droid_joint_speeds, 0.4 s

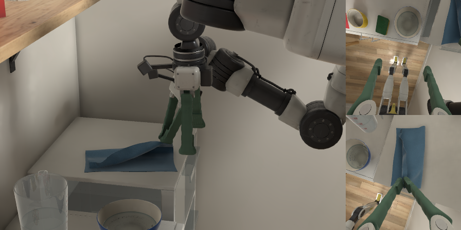R joints 42 -5 2 102 15 -106 -41, 615 -257 953, 31 15 -94, 45 -89 0, 2. L joints 121 1 -98 83 -84 15 172, 508 -1 1082, -6 0 -100, 0 -100 0, 124. Torso joints 522. Camera 351 1103 1582, 17 -91 -38, -98 -18 1

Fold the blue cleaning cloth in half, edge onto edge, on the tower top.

[-0.02, -0.01, -0.01, 0.02, 0.01, 0.01, 0.02, 1.00, 0.00, 0.00, 0.00, 0.01, 0.00, 0.00, 0.00, 0.00, 0.000]
